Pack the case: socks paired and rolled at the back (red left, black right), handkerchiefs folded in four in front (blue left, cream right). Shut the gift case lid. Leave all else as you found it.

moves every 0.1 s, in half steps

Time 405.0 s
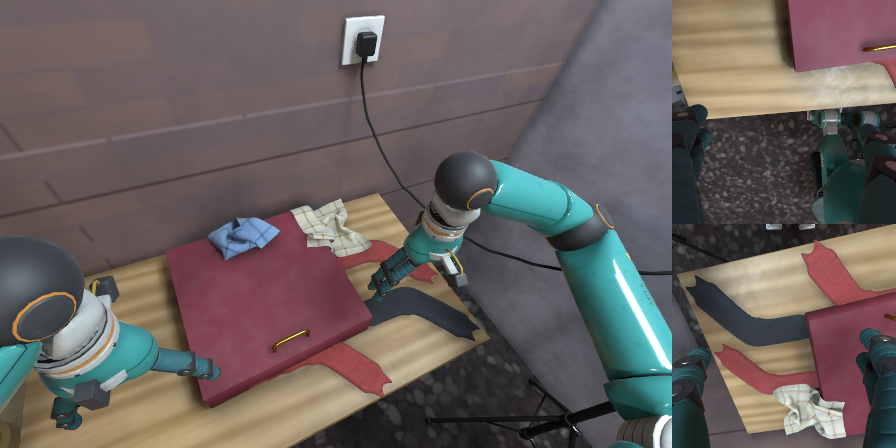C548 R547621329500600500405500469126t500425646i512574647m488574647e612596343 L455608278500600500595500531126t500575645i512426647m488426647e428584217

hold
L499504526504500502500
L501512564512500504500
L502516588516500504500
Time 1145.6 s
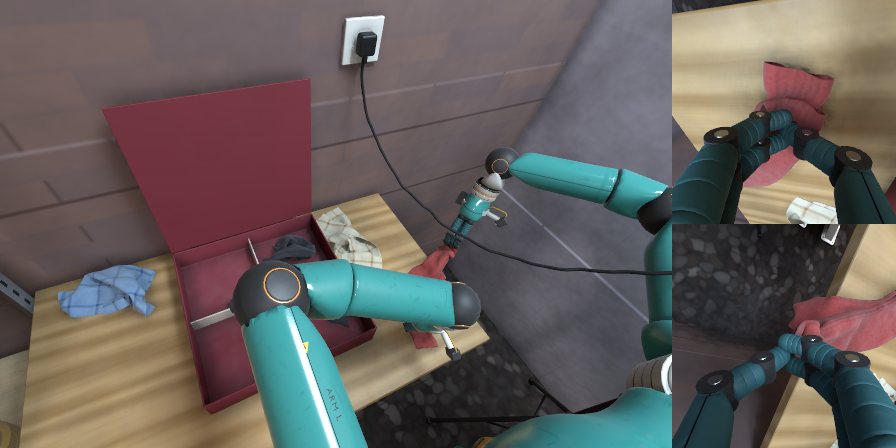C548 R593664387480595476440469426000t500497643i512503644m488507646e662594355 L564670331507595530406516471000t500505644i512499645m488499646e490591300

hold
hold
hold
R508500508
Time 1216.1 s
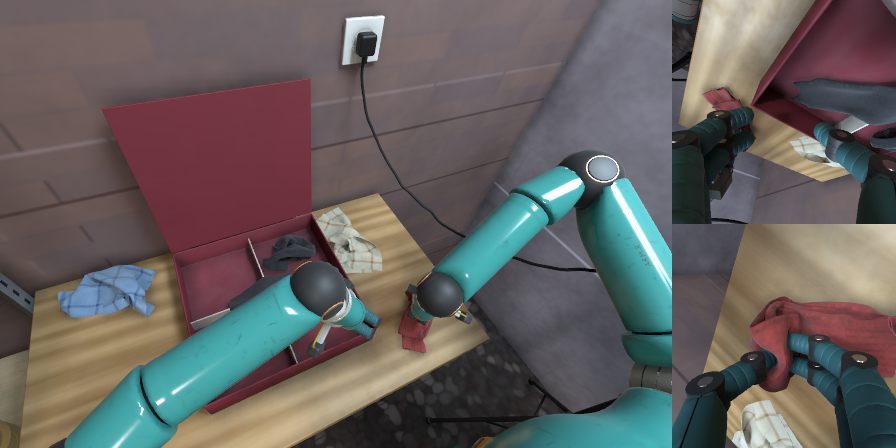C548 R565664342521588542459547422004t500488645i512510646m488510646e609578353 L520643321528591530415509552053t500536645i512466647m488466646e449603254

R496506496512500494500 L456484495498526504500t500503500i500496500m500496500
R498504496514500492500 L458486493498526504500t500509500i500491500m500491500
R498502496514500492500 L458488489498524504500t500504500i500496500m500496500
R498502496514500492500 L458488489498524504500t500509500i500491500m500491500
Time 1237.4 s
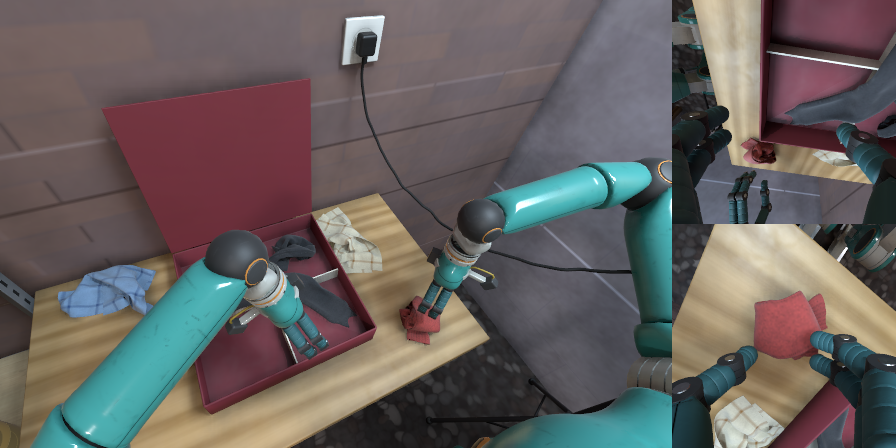C548 R567651339494600492453491412047t500467646i512531647m488531647e642581357 L498636315532594512449506586095t500556646i512445646m488445647e446601243

R527478539490522506500t500497500i500503500m500503500
R527482541490524506500
R527488539490524506500t500497500i500503500m500503500
R525490537492522506500e542502487
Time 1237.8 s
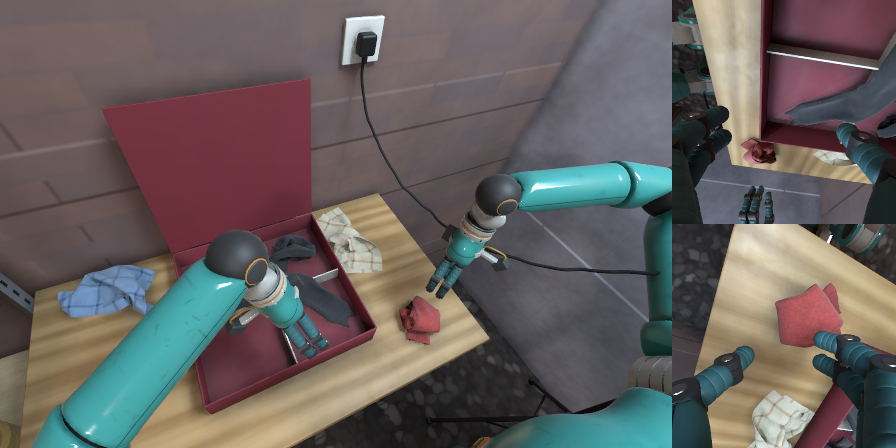C548 R572648347488598486439482423052t500465646i512534647m488534647e654583354 L498636315532594512449506586095t500556646i512445646m488445647e446601243

R523490537492522506500t500498500i500503500m500503500e540500487
R525490539492522508500
R527494539492522508500t500497500i500503500m500503500
R529494539492524508500t500498500i500502500
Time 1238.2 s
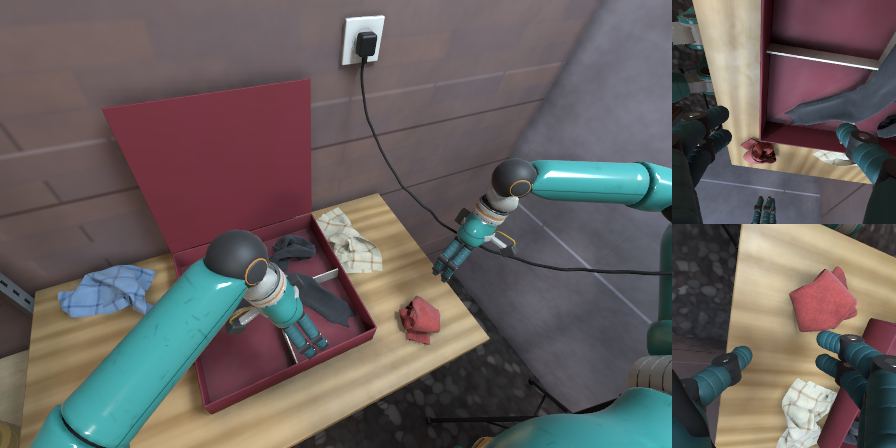C548 R577646354481597483430474434056t500463646i512536647m488536647e663584351 L498636315532594512448506585095t500556646i512445646m488445647e446600243

R527494537494522508500
R515496522496512506500
hold
R500500500
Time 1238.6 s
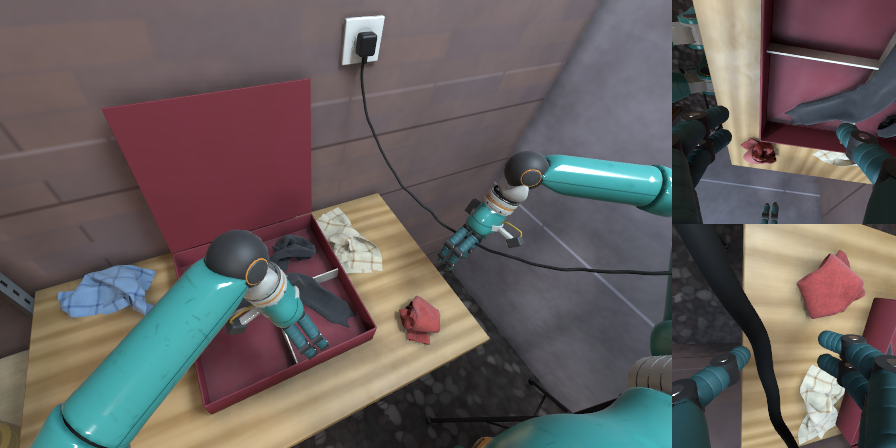C548 R581645360474595482423468444059t500461646i512538647m488538647e668586349 L498636315532594512449506586095t500556646i512445646m488445647e446600243

hold
hold
hold
R506498504 L518500506500508504500
R512496508 L538502511498514506500
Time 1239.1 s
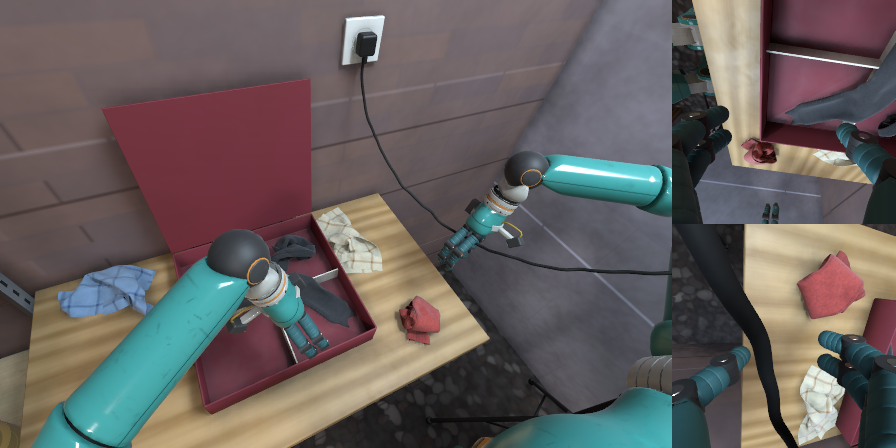C548 R582644360474595482424468444059t500461646i512538647m488538647e668586349 L500636315531594512451506587095t500556646i512445646m488445647e447601245

R516496512 L546502515498516508500
R514496512 L544504515500516508500
R514496510 L544504513500516506500
R514496508 L544506511498514506500
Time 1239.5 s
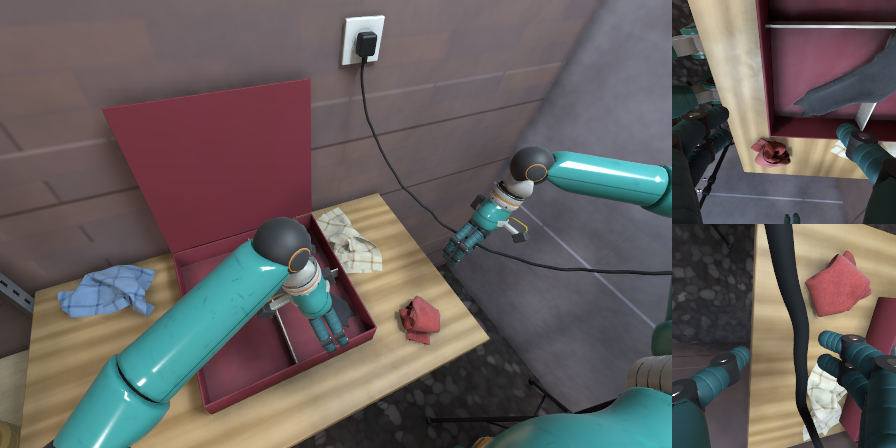C548 R585644363474595482424468444059t500461646i512538647m488538647e670586348 L509637318527596507461504592095t500556646i512445646m488445647e450602257

R514496508 L546506513498514506500
R514496510 L548506513500516506500
R514496510 L546506513500516506500
R516496510 L546508513498516508500e527496551
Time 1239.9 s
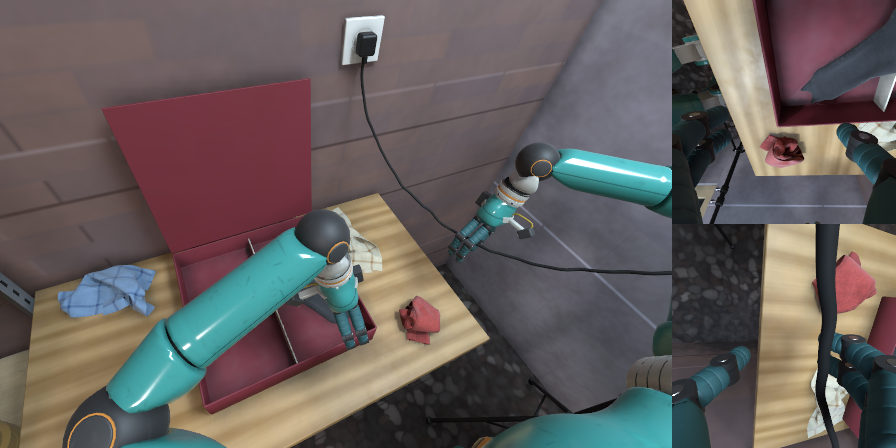C548 R588643365474595482424468444059t500461646i512538647m488538647e672586347 L519638321523597503472504596095t500556646i512445646m488445647e455603268

R516496510e508496492 L544508515498516508500e529494549
R516494510 L544508515500516506500i500501500m500501500
R514494510 L544508513500514506500
R514498510 L544512513498514506500t500498500
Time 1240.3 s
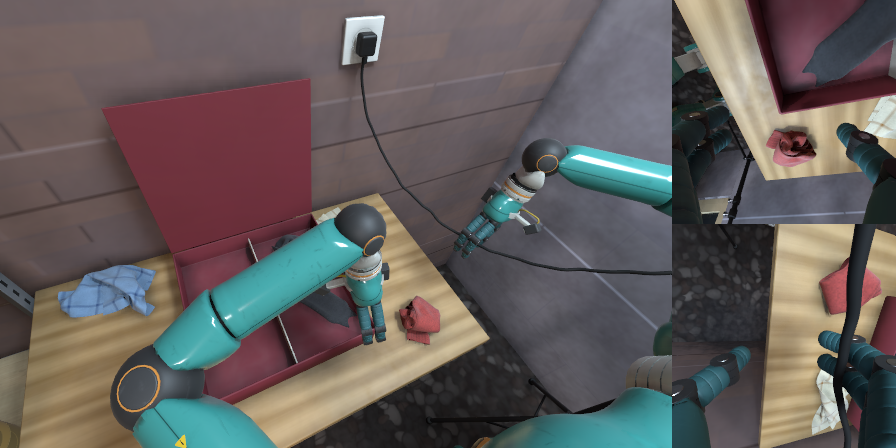C548 R591642367474595482424468444059t500461646i512538647m488538647e674586346 L529640323518598500483503598094t500556646i512445646m488445647e462603279

R514496510 L546512515500516506500t500499500
R514496508 L546512513500516506500i500501500
R508498504 L546512515500516508500t500496500i500504500m500503500
R502500502 L546514515498516508500t500499500i500502500m500502500
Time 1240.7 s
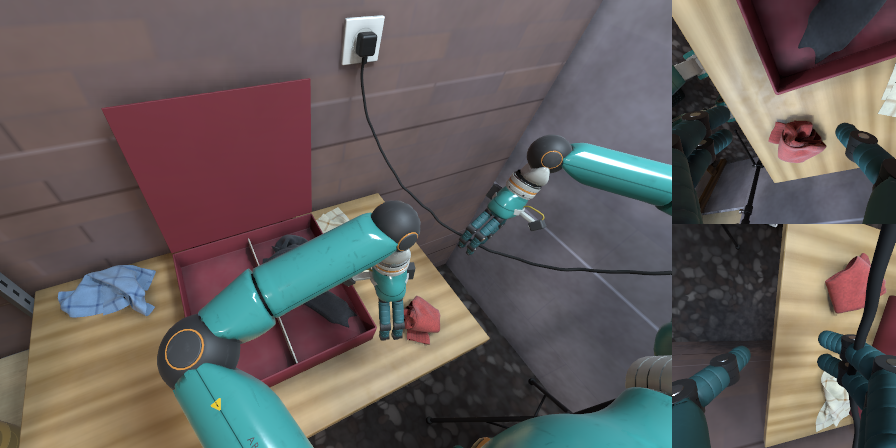C548 R594641369474595482424468444059t500461646i512538647m488538647e675586345 L539643327513599497495504600091t500555646i512446646m488446647e471603289

L544514515498514506500t500497500i500503500m500503500
L542514513500514506500t500502500i500500501m500501500e543496533
R500500500 L542518513500516506500t500501500e543496531
L544518515500516506500i500501500
